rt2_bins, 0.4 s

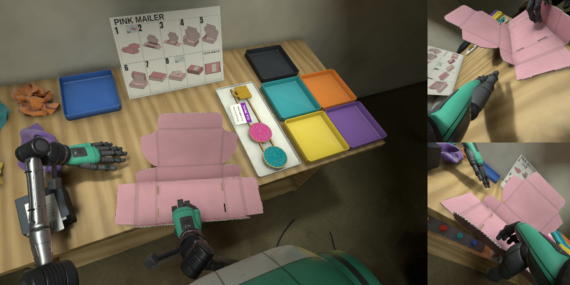R 374 29 839, 12 -1 -99, 99 -12 12, 69, tips 15 4 125, 21 83 125, 4 92 125, -13 88 122, -27 93 108. L 632 239 822, 0 0 -100, -17 99 0, 28, tips 55 -104 74, 27 -141 101, 4 -153 102, -17 -145 97, -40 -122 86. Base. Camera 182 103 1654, 45 -29 -84, -35 -93 13

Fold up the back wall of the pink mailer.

0 123 88 127 126 114 114 90 128 134 129 128 125 128 128 127 128 128 125 128 128 121 128 128 128 128 128 128 128 179 128 128 128 128 128 128 128 128 128 128 128 128 128 128 128 128 128 128
